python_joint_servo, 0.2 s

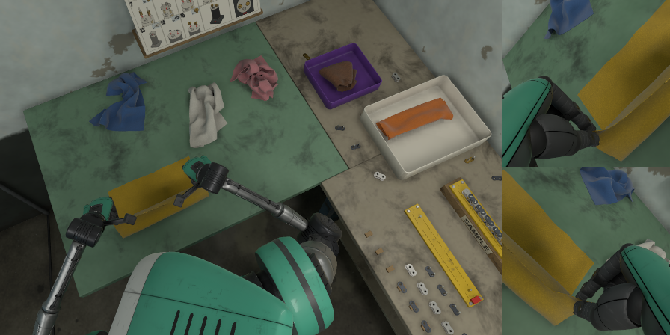R joints 20 31 -27 126 24 -91 28, 432 -131 940, -6 -1 -100, 97 22 -6, 0, tips 15 40 125, 17 53 126, 7 45 63, -10 43 56, -22 42 51. L joints 30 41 -37 124 33 -88 37, 435 129 941, -9 2 -100, -97 22 9, 0, tips 15 -42 126, 16 -55 127, 6 -45 63, -10 -43 56, -22 -42 51. Torso joints 312. Base. Camera -14 -92 2042, 35 -17 -92, -45 -89 0
right.servo_j([0.341, 0.547, -0.464, 2.202, 0.417, -1.588, 0.488])
right.gripper.move(0.000)
right.move_thumb(0.015, 0.040, 0.125)
right.move_index(0.017, 0.053, 0.126)
right.move_middle(0.007, 0.045, 0.063)
right.move_ring(-0.010, 0.043, 0.056)
right.move_little(-0.022, 0.042, 0.051)
left.servo_j([0.519, 0.708, -0.642, 2.169, 0.568, -1.536, 0.649])
left.gripper.move(0.000)
left.move_thumb(0.015, -0.042, 0.126)
left.move_index(0.016, -0.055, 0.127)
left.move_middle(0.006, -0.045, 0.063)
left.move_ring(-0.010, -0.043, 0.056)
left.move_little(-0.022, -0.042, 0.051)
torso.move(0.312)
base.move(0.000, 0.000, 0.000)

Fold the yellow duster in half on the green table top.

right.servo_j([0.493, 0.461, -0.493, 2.018, 0.464, -1.719, 0.480])
right.move_thumb(0.016, 0.055, 0.120)
right.move_index(0.019, 0.038, 0.120)
right.move_little(-0.021, 0.041, 0.052)
left.servo_j([0.648, 0.601, -0.668, 1.982, 0.630, -1.659, 0.622])
left.move_thumb(0.016, -0.058, 0.121)
left.move_index(0.019, -0.038, 0.120)
left.move_ring(-0.011, -0.042, 0.056)
left.move_little(-0.021, -0.041, 0.051)
